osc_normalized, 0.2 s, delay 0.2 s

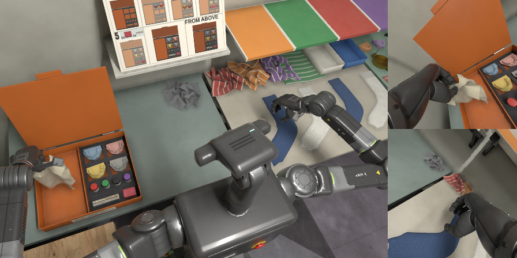R 344 -406 962, 0 0 -100, 97 25 1, 35, tips 15 22 124, 21 72 125, 4 72 125, -13 72 122, -28 74 109. L 375 506 1031, 9 1 -100, -99 -8 -9, 0, tips 18 -42 122, 22 -57 126, 4 -53 124, -13 -50 121, -27 -51 109. Base. Camera -114 215 1901, 46 -23 -86, -34 -94 7

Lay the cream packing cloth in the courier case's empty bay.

[0.000, 0.000, 0.000, 0.000, 0.000, 0.000, 0.27, 0.000, 0.000, 0.000, 0.000, 0.000, 0.000, 0.000, 0.000, 0.000, 0.000, 0.000, 0.000, 0.000, 0.000, 0.000, 0.045, 0.001, -0.062, -0.003, -0.016, -0.014, 1.00, 0.000, 0.000, 0.000, 0.000, 0.000, 0.000, 0.000, 0.000, 0.000, 0.000, 0.000, 0.000, 0.000, 0.000, 0.000, 0.000, 0.000, 0.000]
